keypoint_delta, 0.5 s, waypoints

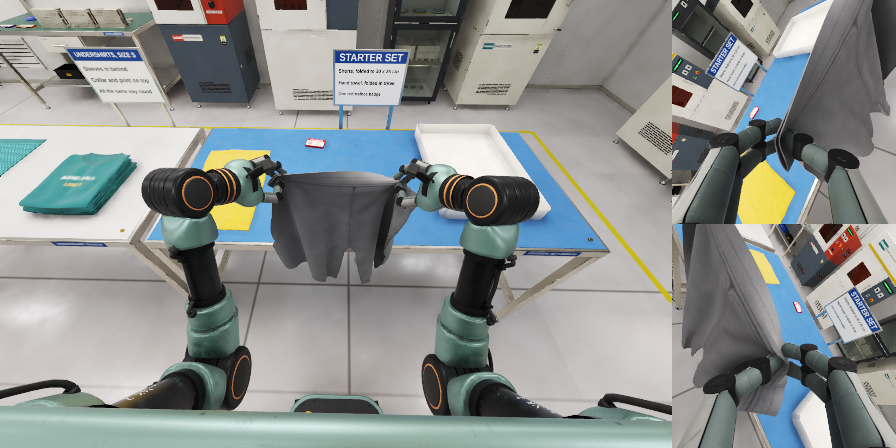R 146 384 426, -36 54 76, 42 -64 65, 0, tips 0 -10 143, 12 5 143, -12 6 144. L -126 380 431, 40 54 74, 39 63 -67, 0, tips 0 5 142, 12 -8 145, -12 -7 145. Base. Head 1 51. Camera 768, 0 78 62, 100 0 0

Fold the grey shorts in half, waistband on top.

R501543500500501499500501499t500517491i500491496m500490495 L499543500500500499500500499t500485492i500513494m500513494 B500500500
